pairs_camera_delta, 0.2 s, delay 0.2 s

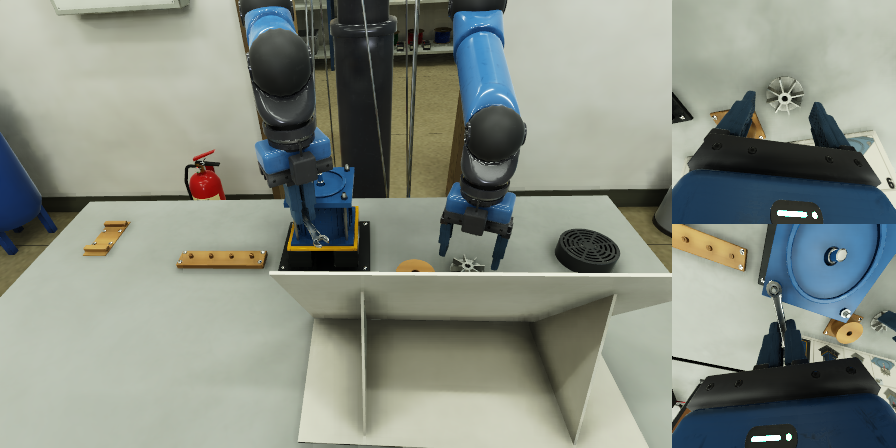R -52 -19 611, 7 77 63, 91 -31 28, 10. L 230 50 679, 6 78 63, 89 24 -38, 76. Camera 525, -6 -78 -63

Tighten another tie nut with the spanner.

R: position x=-15 y=+3 z=-1 rotation rx=+0.9 ry=+11.5 rz=+9.7 grip=-3 | L: position x=+0 y=+0 z=+0
